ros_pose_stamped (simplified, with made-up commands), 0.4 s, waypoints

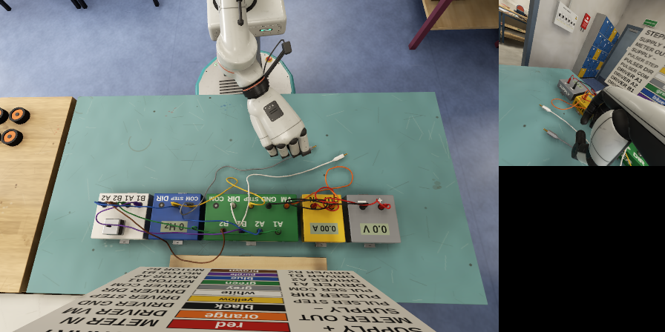R 699 132 99, 9 24 -97, 90 40 18, 4, tips 24 48 154, 26 86 156, 9 62 106, -14 57 94, -30 56 84. Base. Camera 984 15 774, -32 -2 -95, 8 100 -5
pose: {position: {x: 0.6990, y: 0.1317, z: 0.0986}, orientation: {x: -0.534, y: -0.836, z: -0.126, w: 0.026}}
gripper: {position: 0.0044}
thumb: {thumb_x: 0.0242, thumb_y: 0.0480, thumb_z: 0.1544}
index: {index_x: 0.0256, index_y: 0.0856, index_z: 0.1561}
middle: {middle_x: 0.0089, middle_y: 0.0618, middle_z: 0.1058}
ring: {ring_x: -0.0143, ring_y: 0.0572, ring_z: 0.0936}
little: {little_x: -0.0301, little_y: 0.0558, little_z: 0.0845}
base: {forward: 0.0000, left: 0.0000, turn_left: 0.000}

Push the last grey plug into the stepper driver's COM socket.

pose: {position: {x: 0.6870, y: 0.1778, z: 0.0511}, orientation: {x: -0.573, y: -0.807, z: -0.100, w: 0.102}}
gripper: {position: 0.0042}
thumb: {thumb_x: 0.0243, thumb_y: 0.0482, thumb_z: 0.1544}
index: {index_x: 0.0255, index_y: 0.0857, index_z: 0.1561}
middle: {middle_x: 0.0088, middle_y: 0.0618, middle_z: 0.1059}
ring: {ring_x: -0.0144, ring_y: 0.0579, ring_z: 0.0929}
little: {little_x: -0.0298, little_y: 0.0559, little_z: 0.0837}
